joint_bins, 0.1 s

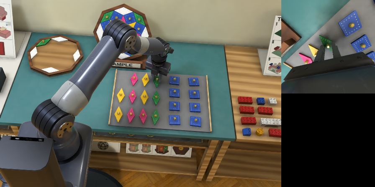R joints 38 69 59 1 50 -16, 523 -363 32, 5 -2 -100, -40 -92 0, 25. Torso joints 530. Base. Camera -560 -291 1296, 61 0 -79, 5 -100 4

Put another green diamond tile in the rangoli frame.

128 128 128 128 128 128 1 128 128 128 128
